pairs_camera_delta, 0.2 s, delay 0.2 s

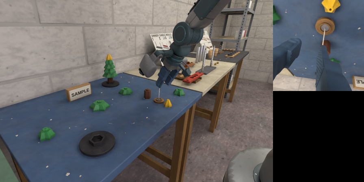R 105 -33 705, -27 63 73, -85 20 -49, 34. Camera 1125, 1 -92 -38

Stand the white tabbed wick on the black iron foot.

position x=+0 y=+2 z=-9 rotation rx=-0.3 ry=+0.0 rz=+0.1 grip=+1
